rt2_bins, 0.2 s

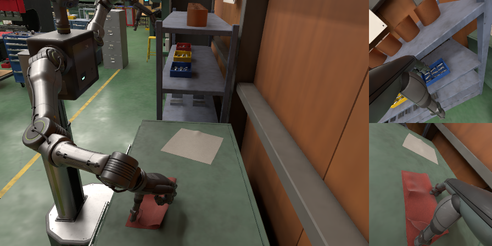R 596 -718 1096, 0 0 -100, 71 70 1, 114, tips 18 -21 144, 28 119 149, 7 124 148, -12 48 79, -26 46 71. L 399 407 1498, 0 0 -100, -100 0 0, 114, tips 18 13 147, 25 -124 148, 5 -125 149, -15 -125 145, -33 -123 122. Camera 681 -1286 1707, 0 88 -47, 100 2 5

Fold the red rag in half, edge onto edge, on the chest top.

0 127 127 128 128 128 128 50 128 146 131 128 120 128 128 123 128 128 128 126 128 128 126 128 129 128 128 128 128 0 128 128 128 128 128 128 128 128 128 128 128 128 128 128 128
